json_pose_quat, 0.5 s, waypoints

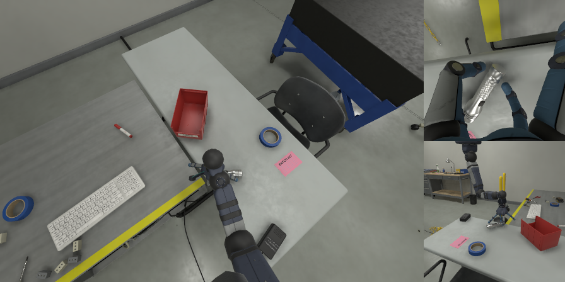R 358 -117 776, 1 0 -100, 60 -80 1, 48, tips 0 -32 147, 115 0 129, 0 32 147, -115 0 128. Base. Camera 247 -33 1527, 31 -22 -93, -58 -81 0
{"arm": {"position": [0.358, -0.117, 0.776], "rotation": [0.002, 0.949, 0.314, 0.002], "gripper": 0.048, "thumb": [0.000, -0.032, 0.147], "index": [0.115, 0.000, 0.129], "middle": [0.000, 0.032, 0.147], "ring": [-0.115, 0.000, 0.128]}, "base": [0.000, 0.000, 0.000]}

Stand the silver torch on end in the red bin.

{"arm": {"position": [0.357, -0.117, 0.764], "rotation": [0.001, 0.949, 0.315, -0.001], "ring": [-0.115, 0.000, 0.129]}}
